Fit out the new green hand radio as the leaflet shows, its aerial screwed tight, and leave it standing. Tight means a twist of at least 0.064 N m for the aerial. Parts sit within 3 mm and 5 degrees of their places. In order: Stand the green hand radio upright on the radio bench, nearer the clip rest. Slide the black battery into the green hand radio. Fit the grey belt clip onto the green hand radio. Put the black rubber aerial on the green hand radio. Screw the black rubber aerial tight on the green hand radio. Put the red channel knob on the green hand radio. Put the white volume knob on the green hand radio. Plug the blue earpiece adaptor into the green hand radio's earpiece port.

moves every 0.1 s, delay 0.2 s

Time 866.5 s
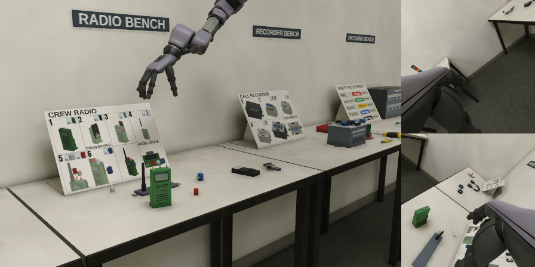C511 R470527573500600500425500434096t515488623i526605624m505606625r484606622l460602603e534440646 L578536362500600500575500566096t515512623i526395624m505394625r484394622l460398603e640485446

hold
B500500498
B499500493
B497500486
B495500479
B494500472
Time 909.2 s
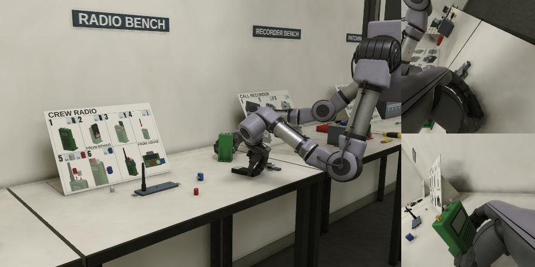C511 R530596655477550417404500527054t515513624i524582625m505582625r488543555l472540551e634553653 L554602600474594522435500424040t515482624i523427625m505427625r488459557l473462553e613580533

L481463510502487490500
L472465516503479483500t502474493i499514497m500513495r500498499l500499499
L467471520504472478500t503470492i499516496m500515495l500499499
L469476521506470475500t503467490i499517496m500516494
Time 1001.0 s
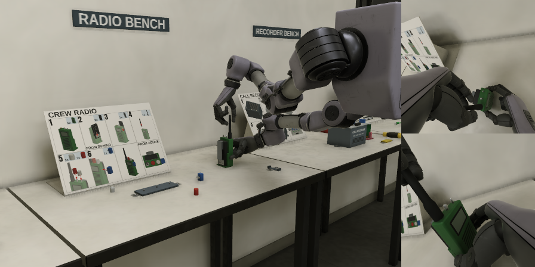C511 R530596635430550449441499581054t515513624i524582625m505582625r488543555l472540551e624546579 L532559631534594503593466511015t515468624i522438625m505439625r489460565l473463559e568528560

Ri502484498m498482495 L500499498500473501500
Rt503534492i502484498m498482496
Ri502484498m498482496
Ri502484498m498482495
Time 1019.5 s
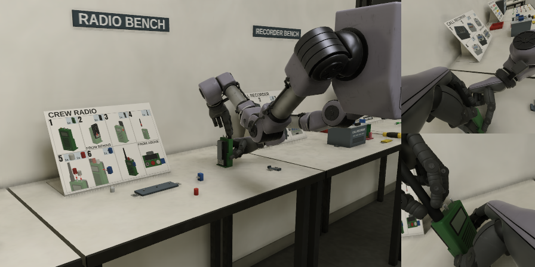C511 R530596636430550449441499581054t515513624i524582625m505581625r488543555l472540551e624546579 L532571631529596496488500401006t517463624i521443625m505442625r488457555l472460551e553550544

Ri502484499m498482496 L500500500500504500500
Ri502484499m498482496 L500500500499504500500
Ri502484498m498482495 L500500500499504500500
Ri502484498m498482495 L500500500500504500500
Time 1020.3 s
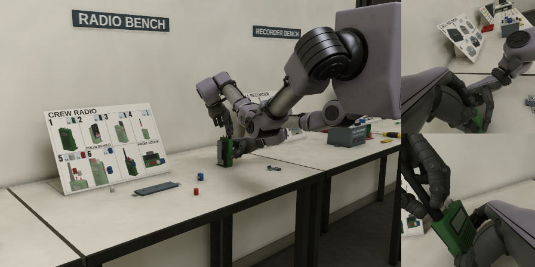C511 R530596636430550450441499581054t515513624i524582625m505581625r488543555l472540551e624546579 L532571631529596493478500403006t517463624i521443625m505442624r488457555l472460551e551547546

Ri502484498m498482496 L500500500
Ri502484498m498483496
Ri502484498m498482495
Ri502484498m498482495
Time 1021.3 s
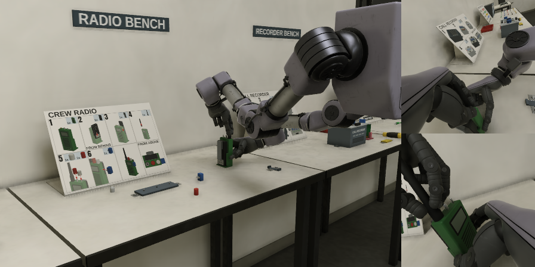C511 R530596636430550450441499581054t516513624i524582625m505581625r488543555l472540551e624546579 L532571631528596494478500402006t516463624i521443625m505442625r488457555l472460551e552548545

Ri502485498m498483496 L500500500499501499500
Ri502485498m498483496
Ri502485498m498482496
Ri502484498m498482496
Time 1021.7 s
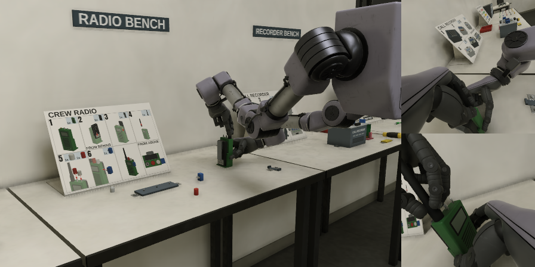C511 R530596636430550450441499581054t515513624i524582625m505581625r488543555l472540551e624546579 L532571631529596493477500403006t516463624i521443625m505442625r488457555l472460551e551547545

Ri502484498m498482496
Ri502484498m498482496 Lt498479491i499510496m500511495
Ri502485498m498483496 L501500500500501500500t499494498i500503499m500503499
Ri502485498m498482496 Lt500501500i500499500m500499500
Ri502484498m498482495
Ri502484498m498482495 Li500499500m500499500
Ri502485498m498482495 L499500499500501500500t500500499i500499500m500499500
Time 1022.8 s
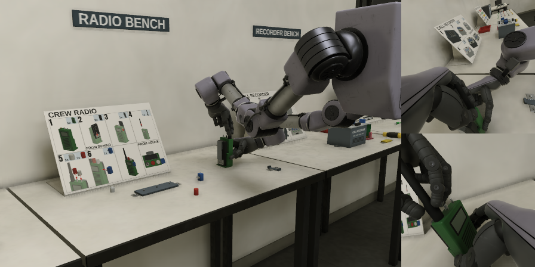C511 R530596636430550449441499581054t515513624i524582625m505582625r488543555l472540551e624546579 L531570631529596493475500403017t516469624i522438625m505436625r488457556l472460551e550546546

Ri502485498m498482495 L460497482504501503500i500497500r500501506l500501505
Ri502485499m498482496 L456501465506504503500r500501504l500501504
Ri502485499m498482496 L457506451508507503500r500500503l500501503
Ri502484498m498482495 L468510440509510501500r500500502
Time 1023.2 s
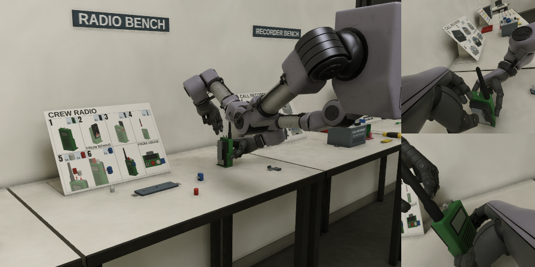C511 R530596636430550449441499581054t515513624i524582625m505581625r488543555l472540551e624546579 L516569625526597497473504404029t515475624i522431625m505432625r489460564l473462558e539547541

Ri502484498m498482495 L481514435508511498500
Ri502484498m498482495 L493517433506512496500
Ri502484498m498482495 L500520432504512496500
Ri502484498m498482496 L503521432502510498500
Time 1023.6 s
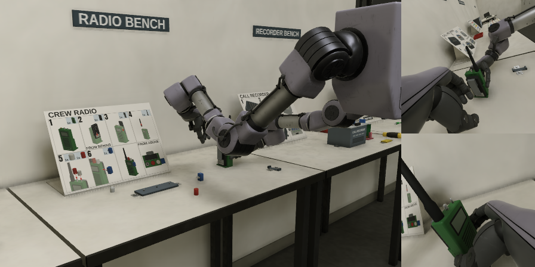C511 R530596636430550449441499581054t515513624i524582625m505581625r488543555l472540551e624546579 L506574599526597505459515410028t515475624i522431625m505432625r489460566l473463559e526559515

Ri502484498m498482496 L500522433500507500500
Ri502484498m498482496 L493522435497505504500
Ri502484498m498482495 L487520438496504508500
Ri502484498m498482495 L482516444496503511500
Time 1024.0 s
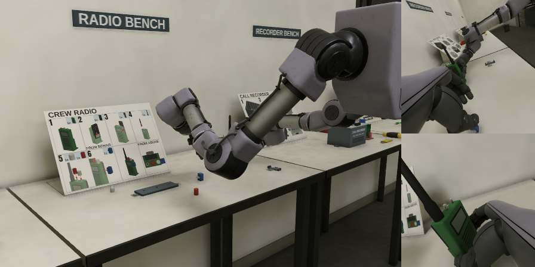C511 R530596636430550449441499581054t515513624i524582625m505582625r488543555l472540551e624545579 L505582572524597503449515415028t515475624i522431625m505432625r489460566l473463559e518561484

Ri502484498m498482495 L479512453496503513500
Ri502484498m498482495 L481507467496502511500
Ri502484498m498482495 L487504480498502508500
Ri502484498m498482495 L494501491499501504500
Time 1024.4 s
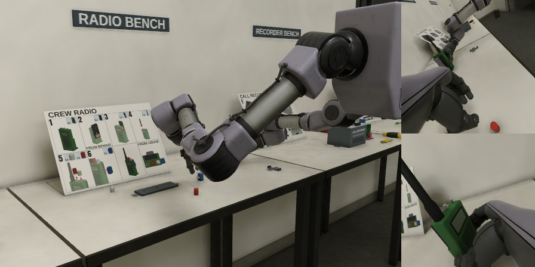C511 R530596636430550449441499581054t515513624i524582625m505582625r488543555l472540551e624545579 L497587553508600497445502417028t515475624i522431625m505432625r489460566l473463559e510552463

Ri502484498m498482496 L498501497
Ri502484498m498482495
Ri502484498m498482495
Ri502484498m498482495 L501502499t500501500i500499500m500499500
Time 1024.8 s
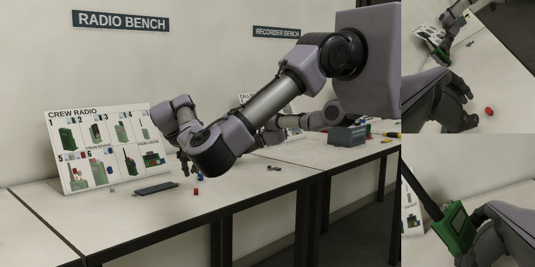C511 R530596636430550449441499581054t515513624i524582625m505582625r488543555l472540551e624545579 L495588550504600496444499417028t515475624i522431625m505432625r489460566l473463559e509550460

Ri502484498m498482496 L504508497
Ri502485498m498482496 L508517494
Ri502485498m498482496 L510526492
Rt503534492i502484498m498482495 L510530492500499501500
Ri502484498m498482495 L507526495
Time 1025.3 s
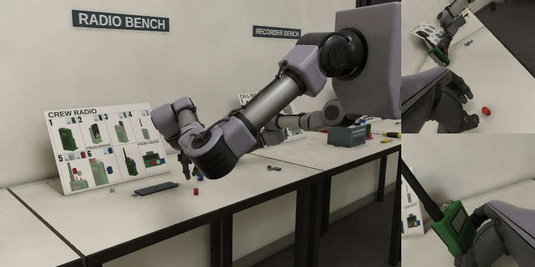C511 R530596636430550449441499581054t515513624i524582625m505582625r488543555l472540551e624546579 L497592549504600496444499417030t515476624i523430625m505431625r489460566l473463559e512552458

Ri502484498m498482495 L503519498500500500500
Ri502484498m498482495 L500510500
Ri502484498m498482495 L500504500
Ri502485498m498482496
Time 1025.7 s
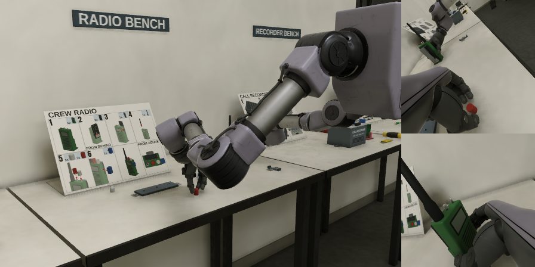C511 R530596636430550449441499581054t515513624i524582625m505581625r488543555l472540551e624546579 L499602547504600496445499417030t515476624i523430625m505431625r489460566l473463559e516557458

Ri502485498m498482496
Ri502484498m498482495 Lt500499500m500502500
Ri502484498m498482495 Lt500496500i500503500m500504500
Ri502484498m498482495 Lm500504500
Ri502485498m498482495 Lt500496500i500503500m500504500
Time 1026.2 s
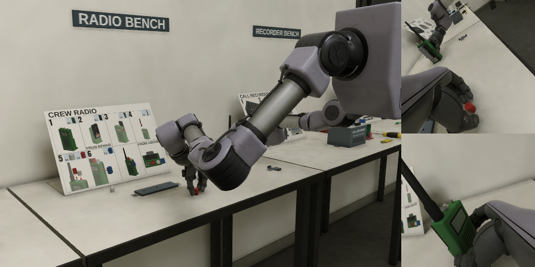C511 R530596636430550449441499581054t515513624i524582625m505581625r488543555l472540551e624546579 L499603547504600496445499417028t515474624i522431625m505433625r489460566l473463559e517557458

Ri502485498m498482495 Lt500497500i500503500m500504500
Ri502484498m498482496 Lt500497500i500503500m500504500
Ri502484498m498482495 Lt500497500i500503500m500505500
Ri502485498m498482495 Lt500497500i500503500m500505500
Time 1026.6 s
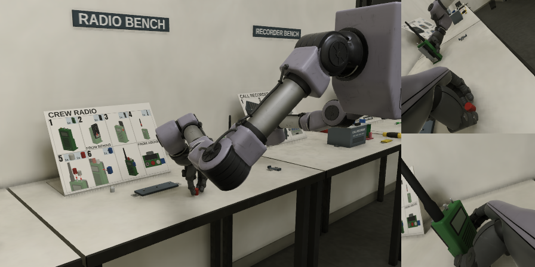C511 R530596636430550449441499581054t515513624i524582625m505581625r488543555l472540551e624546579 L499603547504600496445499417019t515470624i522435625m505438625r489460566l473463559e517557458

Ri502485498m498482495 Lt500497500i500503500m500505500
Ri502485498m498482495 Lt500496500i500503500m500505500
Ri502484498m498482495 Lt500501500i500503500m500500499
Ri502484498m498482495 Li500503501m500499500
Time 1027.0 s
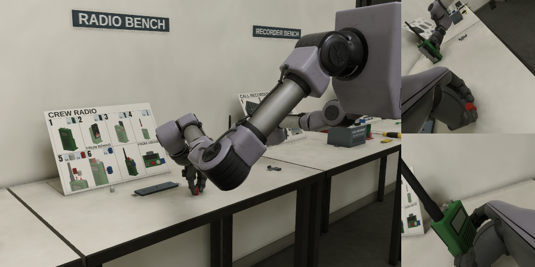C511 R530596636430550449441499581054t515513624i524582625m505581625r488543555l472540551e624546579 L499603547504600496445499417012t515467624i522439625m505443626r489460566l473463559e517557458

Ri502485498m498482496 Li500503501
Ri502485498m498482496 Li500505500
Ri502485498m498482495 Li499507500
Ri502484498m498482495 Lt500498499i500502499m500501499
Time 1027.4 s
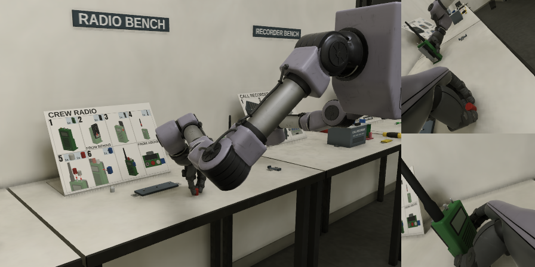C511 R530596636430550449441499581054t515513624i524582625m505582625r488543555l472540551e624546579 L499603547504600496445499417012t515469624i521442626m505442626r489460566l473463559e517557458

Ri502484498m498482495 Lt500492498i500503498m500504498r500500499l500500499
Ri502485498m498482495 Lt501488497i500504498m500505498r500500497l500500497
Ri502485498m498482495 Li500505498
Ri502485498m498482495 Lt501492498r500500497l500500497
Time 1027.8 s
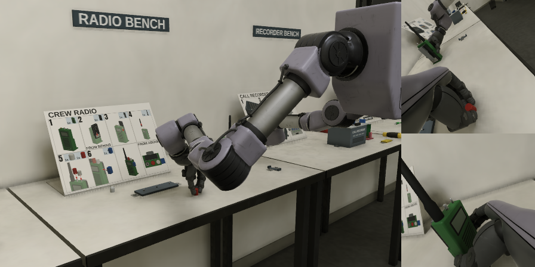C511 R530596636430550449441499581054t515513624i524582625m505581625r488543555l472540551e624546579 L499603547504600496445499417009t515467624i521444626m505443625r489460565l473462558e517557458

Ri502484498m498482495 Lt501491498i499506498m500504498r500500497l500500498
Ri502484498m498482495 Lt502489497i499507498m500505498l500500498
Ri502485498m498482495 Lr500500497l500500498
Ri502485499m498482496 Li499508497m500506498l500499498
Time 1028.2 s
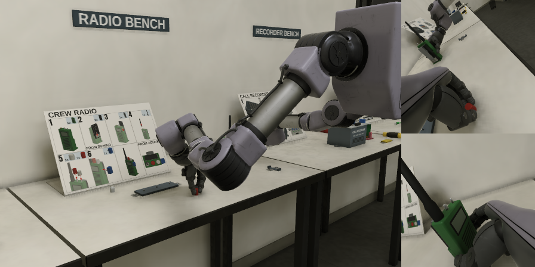C511 R530596636430550449441499581054t515513624i524582625m505581625r488543555l472540551e624546579 L499603547504600496445499417008t515467624i521444626m505444625r489460561l473462555e517557458

Ri502485499m498482496 L500498500m500505498r500499497l500499498
Ri502484498m498482495 L500491500
Ri502484498m498482495 L501481502501499500500
Ri502484498m498482495 L503471512502497499500t501488497r500499498l500499499
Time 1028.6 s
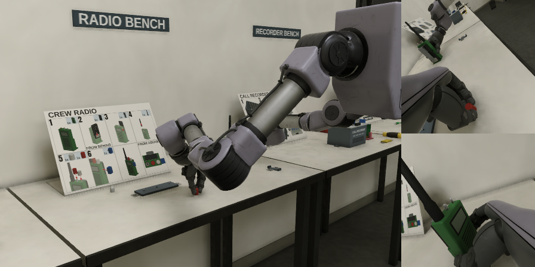C511 R530596636430550449441499581054t515513624i524582625m505582625r488543555l472540551e624546579 L499601547504600496444499417008t515467624i521444626m505444625r488459558l473462552e516556457

Ri502484498m498482496 L506466524505495498500
R500501500i502484498m498482496 L506469542508492498500
Ri502485498m498482496 L503475552510490498500
Ri502485498m498482495 L498477560511489499500t501486495m500506497r500499500l500499499
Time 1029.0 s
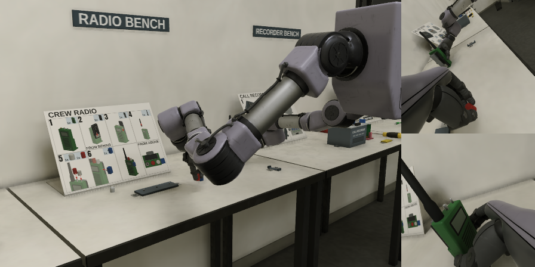C511 R530596635430550449441499581054t515513624i524582625m505581625r488543555l472540551e624545579 L501589557505600503450505413008t515467624i521444626m505444625r488458556l472461552e514556462

Ri502484498m498482495 L492476560510490500500t502485495i499509497
Ri502485498m498482495 L488477557508491501500t502483494m500507496
Ri502485498m498482496 L486477558507492501500i499510496
Ri502485498m498482496 L487479560504494502500
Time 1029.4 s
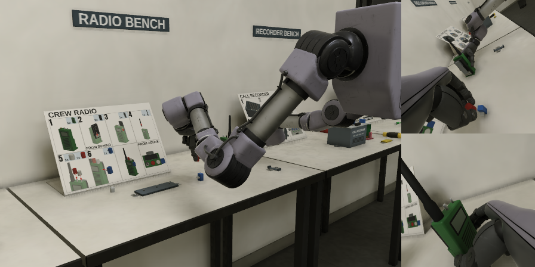C511 R530596635430550449441499581054t515513624i524582625m505581625r488543555l472540551e624545579 L498579581506598517463518409007t515466624i521444626m505444625r488457556l472460551e521564486

Ri502485498m498482496 L491480562t502484495
Ri502485498m498482495 L501482565499501502500
Ri502485498m498482495 L512485564496505502500
Ri502485498m498482495 L526489560492511502500
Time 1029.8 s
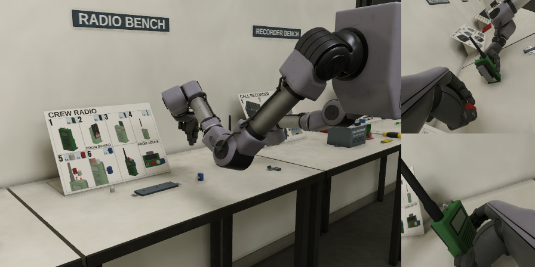C511 R530596636430550449441499581054t515513624i524582625m505581625r488543555l472540551e624545579 L495571606504598520467520408007t515466624i521444625m505444625r488457556l472460551e528559516

Ri502485499m498482496 L538491553490516502500
Ri502485499m498483496 L550492544489520502500
Ri502485498m498483496 L555494533489521502500
Ri502484498m498482496 L552498522491518501500
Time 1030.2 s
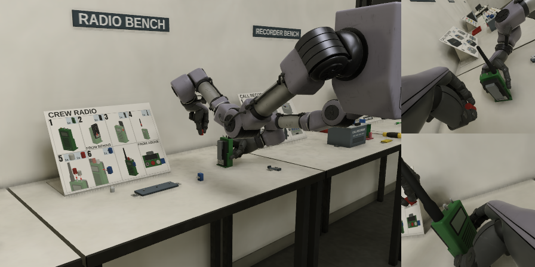C511 R530596636430550449441499581054t515513624i524582626m505581625r488543555l472540551e624545579 L509567628505600506448508415007t515466624i521445625m505444624r488457556l472460551e538542543

Ri502484498m498482496 L544502514493513501500
Ri502485498m498482495 L531506508496507500500
Ri502485498m498482495 L519507505t501489497i500506498m500505498
Ri502484498m498482495 L508505502
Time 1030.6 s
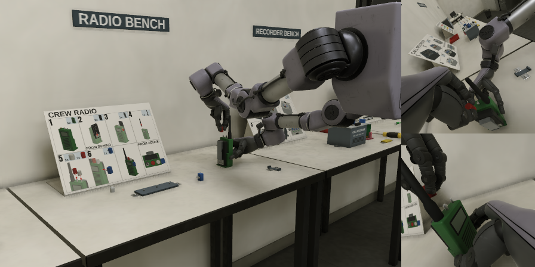C511 R530596636430550449441499581054t515513624i524582625m505582625r488543555l472540551e624545579 L528567635504600495432499426007t515466624i521445625m505444624r488457556l472460551e547532553

Ri502484498m498482496
Ri502484498m498482495
Ri502485498m498482495
Ri502485498m498482495
Ri502484498m498482496 L500501499501500501500
Ri502484498m498482496 L500502499502500501500
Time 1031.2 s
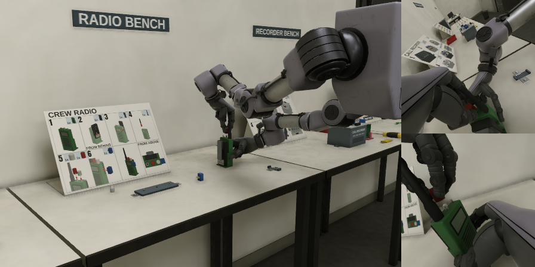C511 R530596636430550449441499581054t515513624i524582625m505581625r488543555l472540551e624545579 L530568635504600495432499426008t515467624i521444626m505444625r488457556l472460551e548533554

Ri502485498m498482495 L500502499502500501500
Ri502484498m498482495 L500501500502500501500
Ri502484498m498482495 L500502500502500501500
Ri502485498m498482496 L500502500502499500500
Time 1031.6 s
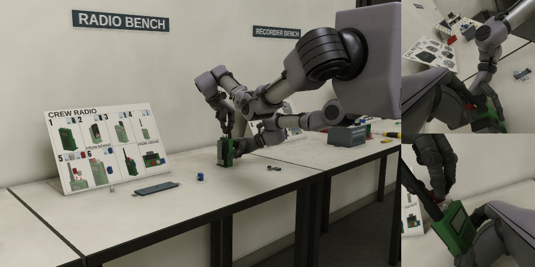C511 R530596636430550449441499581054t515513624i524582625m505582625r488543555l472540551e624545579 L529569635503600497432500426008t515467624i521444626m505444625r488457556l472460551e549535552

Ri502485498m498482496 L500502499502499500500
Ri502484498m498482495 L500501499502500501500
Ri502485498m498482495 L501501499502500501500
Ri502484498m498482495 L501502499502500501500
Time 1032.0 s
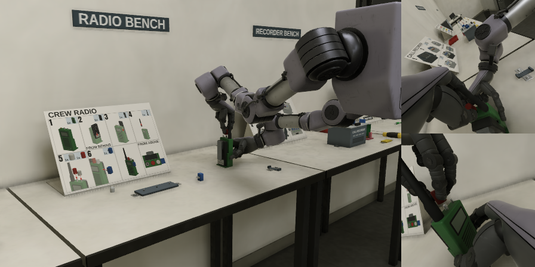C511 R530596636430550449441499581054t515513624i524582625m505582625r488543555l472540551e624545579 L529569635502600500433502426008t515467624i521444626m505444625r488457556l472460551e549538551

Ri502485498m498482495 L500503499
Ri502485498m498482495 L500504500501500500500
Ri502484498m498482495 L500505500501500500500
Ri502485499m498482496 L501507500
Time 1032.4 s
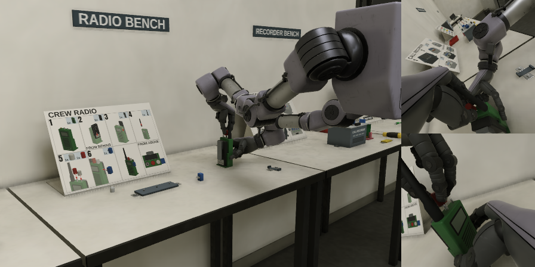C511 R530596636430550449441499581054t515513624i524582625m505581625r488543555l472540551e624545579 L529570635501600503433503426008t515467624i521444626m505444625r488457556l472460551e550539550

Ri502485499m498482496 L500507500
Ri502484498m498482496 L500507500
Ri502484498m498482495 L500506500
Ri502484498m498482495 L500506500t501488496
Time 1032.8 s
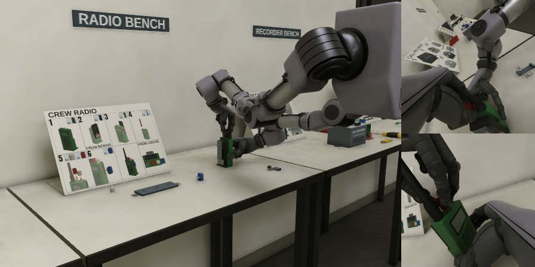C511 R530596636430550449441499581054t515513624i524582626m505582625r488543555l472540551e624545579 L530573635501600504433503426008t515467624i521444626m505444625r488457556l472460551e550540550

Ri502484498m498482495 L500506499t501486495i499507497m500506497
Ri502484498m498482495 L500500499t501484495i499508497m500507497
Ri502484498m498482495
Ri502484498m498482495 Lt501485495
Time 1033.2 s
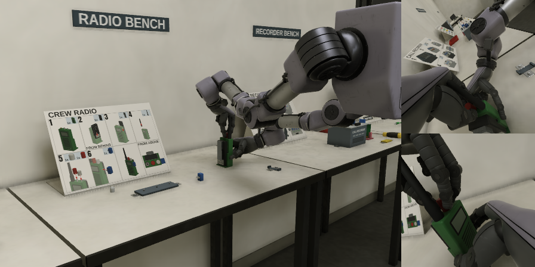C511 R530596636430550449441499581054t515513624i524582625m505582625r488543555l472540551e624545579 L530573635501600504433503426007t516466624i521444625m505444624r488457556l472460551e550540550

Ri502484498m498482495 Li499509497m500508496
Ri502484498m498482496
Ri502484498m498482496
Ri502484498m498482495 Lt500492498i500504499m500504499
Ri502484498m498482495 Lt500499500i500499500m500500501
Ri502484498m498482495 Lt500501500m500499500
Ri502484498m498482495
Ri502484498m498482496 L499496499t500501499i500499499m500499499
Ri502484498m498482496 L498487499t500501500i500499500m500499500
Ri502484498m498482495 L488481496t500505500i500495500m500495500
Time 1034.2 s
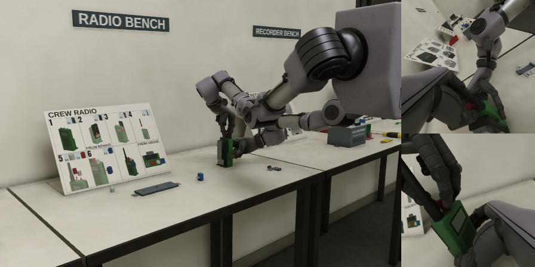C511 R530596636430550449441499581054t515513624i524582625m505582625r488543555l472540551e624545579 L530573635501600504433503426011t515468624i521442626m505443625r488457556l472460551e550540550

Ri502484498m498482495 L471480491499499500500t500507500i501490499m500490499r500502505l500501504
R500502499i502484498m498482495 L456489483498496500500t500505500i501492499m500492500r500503506l501503505
R500501499i502484498m498482495 L448502475496492499500t500501500i500496500r500502507l501502506
Ri502485498m498483496 L448514467494490498500r500501505l500501505
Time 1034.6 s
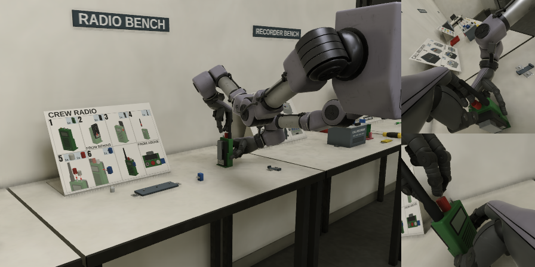C511 R530596636430550449441499581054t515513624i524582625m505582625r488543555l472540551e624545579 L522566633501600503434503425024t515473624i522435625m505435625r488459559l472461553e543537549

Ri502485498m498482496 L446517462494489498500r500500504
Ri502484498m498482496 L448516461495490497500l500500502
Ri502484498m498482496 L449516458496489496500
Ri502484498m498482495 L450514456498489495500
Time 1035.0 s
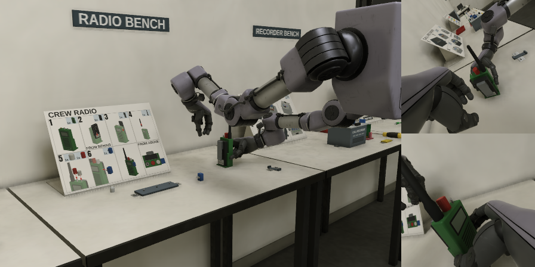C511 R530596636430550449441499581054t515513624i524582625m505582625r488543555l472540551e624546579 L500571619503600496445498417026t515473624i522433625m505433625r489460565l473462559e530539540

Ri502485498m498482495 L453512454499489494500
Ri502484498m498482495 L452510451501488493500
Ri502484498m498482496 L453510450503486491500
Ri502485498m498482496 L452510450505483492500
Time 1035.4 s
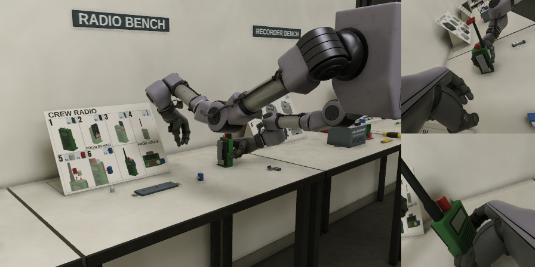C511 R530596636430550449441499581054t515513624i524582625m505581625r488543555l472540551e624546579 L480576601512599494458500409026t515473624i522433625m505433625r489460566l473462559e517542525

Rt502534492i502484498m498482496 L450510454505481495500
Ri502485498m498482495 L448511457503478499500
Ri502484498m498482495 L448513462500478502500
Ri502484498m498482495 L448515462498478506500
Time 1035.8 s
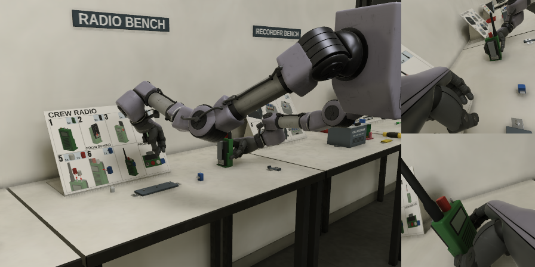C511 R530596636430550449441499581054t515513624i524582625m505582625r488543555l472540551e624546579 L460580581521598504483508402026t515473624i522433625m505433625r489460566l473462559e506542506

Ri502484498m498482495 L449514461496479509500
Ri502485498m498482496 L452512461494481510500
Ri502484498m498482496 L457509465494484510500
Ri502484498m498482496 L467506472495488508500
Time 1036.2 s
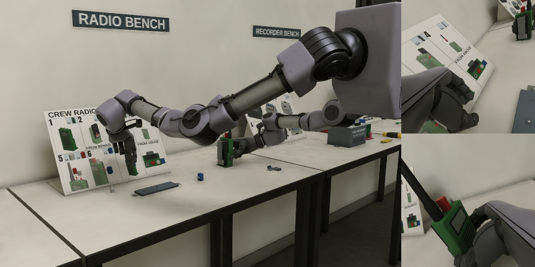C511 R530596636430550449441499581054t515513624i524582625m505582625r488543555l472540551e624545579 L438586565511599506513505401026t515473624i522433625m505433625r489460566l473462559e502541496

Ri502485498m498482496 L477504479496492506500
Ri502485498m498482495 L488502488497496504500
Ri502485498m498482495
Ri502485498m498482495 L499501499
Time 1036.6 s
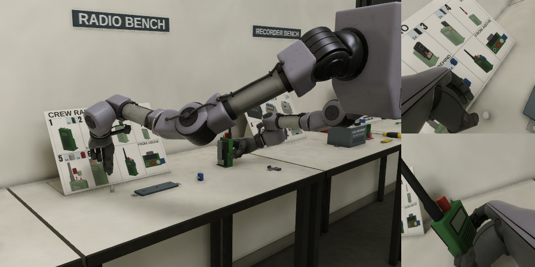C511 R530596636430550449441499581054t515513624i524582625m505581625r488543555l472540551e624546579 L425588554501600501528501404026t515473624i522433625m505433625r489460566l473462559e501539494

Ri502484499m498482496
Ri502484499m498482496
Ri502484498m498482496 L503505500t500503500i500498500m500498500
Ri502484498m498482496 L507513502
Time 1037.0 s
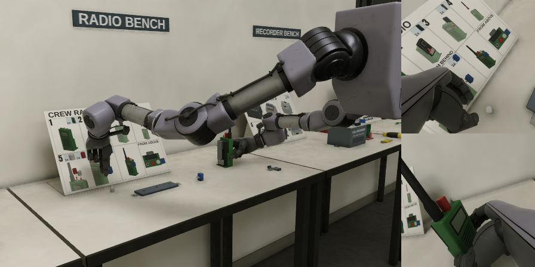C511 R530596636430550449441499581054t515513624i524582625m505581625r488543555l472540551e624546579 L424588554500600500528500404026t515473624i522433625m505433625r489460566l473462559e501540494

Ri502484498m498482496 L511522504
Ri502485498m498482496 L512529504
Ri502485498m498482495 L510530502
Ri502484498m498482495 L505525501
